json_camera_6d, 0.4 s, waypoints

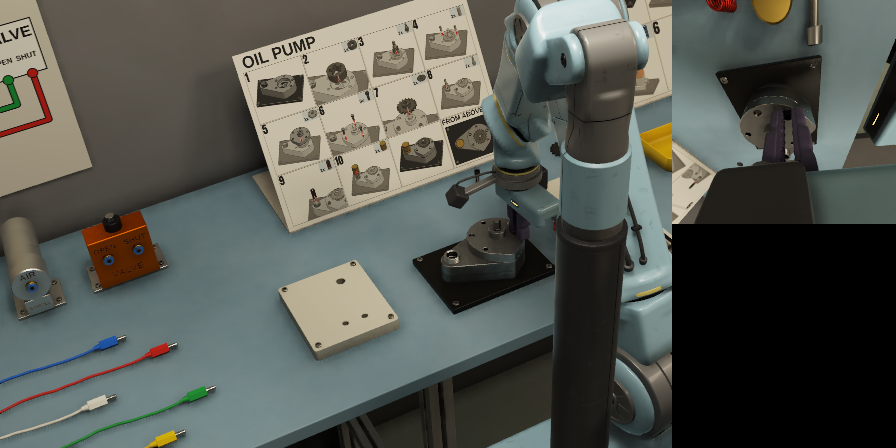R 269 4 1407, 12 78 61, 45 50 -73, 8. Camera 972, -12 -78 -61
{"arm": {"position": [0.269, 0.004, 1.407], "rotation": [0.883, -0.369, 0.292, 0.454, 0.504, -0.735], "gripper": 0.008}}

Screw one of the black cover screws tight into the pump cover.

{"arm": {"position": [0.272, 0.004, 1.409], "rotation": [0.884, 0.197, -0.425, -0.452, 0.593, -0.666], "gripper": 0.000}}
